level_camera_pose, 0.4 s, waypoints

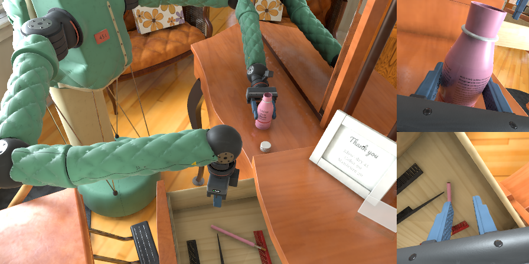R 60 728 478, 1 100 -1, 22 0 97, 31. L 252 783 868, 3 21 -98, -100 0 -3, 55. Camera 841, 0 71 71, 100 -1 0
R515682370501600499522500597031 L563696467503521402400500497055

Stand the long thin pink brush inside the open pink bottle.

R513687361503600498544500590028 L563696467503522402400499497045
